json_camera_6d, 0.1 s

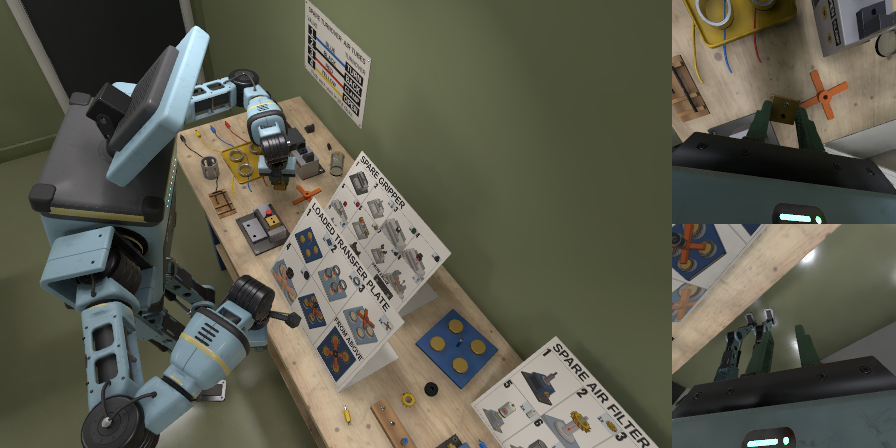R -181 272 1043, -6 61 79, 10 79 -61, 31. L -183 -140 1446, -5 37 93, 100 4 3, 34. Base. Camera 1170, 6 -61 -79
{"right": {"position": [-0.181, 0.272, 1.043], "rotation": [0.993, -0.038, 0.111, 0.098, 0.790, -0.605], "gripper": 0.031}, "left": {"position": [-0.183, -0.140, 1.446], "rotation": [0.030, -0.926, 0.376, 0.999, 0.045, 0.031], "gripper": 0.034}, "base": [0.000, 0.000, 0.000]}

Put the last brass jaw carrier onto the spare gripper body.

{"right": {"position": [-0.181, 0.272, 1.043], "rotation": [0.993, -0.039, 0.111, 0.099, 0.790, -0.605], "gripper": 0.031}, "left": {"position": [-0.217, -0.113, 1.426], "rotation": [-0.269, -0.904, 0.333, 0.953, -0.202, 0.224], "gripper": 0.024}, "base": [0.000, 0.000, 0.000]}
